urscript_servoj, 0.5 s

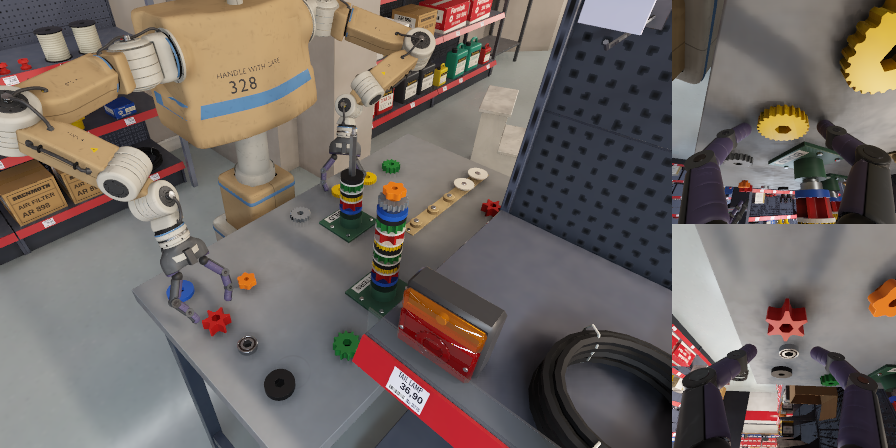R joints 100 73 -123 115 -41 -24 30, 421 -423 66, 50 1 -87, -3 100 0, 60, tips 0 -39 146, 0 38 147. L joints 76 36 -116 132 -37 -46 17, 276 111 15, 28 -41 -87, 81 58 -1, 74, tips 0 45 146, 0 -45 147. Torso joints 580. Base. Camera 987 -646 754, -53 55 -65, 71 70 1
servoj([1.7386, 1.2766, -2.1452, 2.0021, -0.7171, -0.4274, 0.5293]) # right
rq_move(133) # right
set_thumb([0.000, -0.039, 0.146]) # right
set_index([0.000, 0.038, 0.147]) # right
servoj([1.3253, 0.6323, -2.0223, 2.3090, -0.6476, -0.8003, 0.3053]) # left
rq_move(105) # left
set_thumb([0.000, 0.045, 0.146]) # left
set_index([0.000, -0.045, 0.147]) # left
set_torso([0.580])
set_base([0.000, 0.000, 0.0000])

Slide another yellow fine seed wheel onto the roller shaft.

servoj([1.7385, 1.2750, -2.1450, 2.0007, -0.7176, -0.4268, 0.5301]) # right
set_index([0.000, 0.038, 0.146]) # right
servoj([1.3192, 0.6318, -2.0230, 2.3029, -0.6423, -0.8004, 0.2975]) # left
rq_move(160) # left
set_thumb([0.000, 0.030, 0.146]) # left
set_index([0.000, -0.030, 0.147]) # left
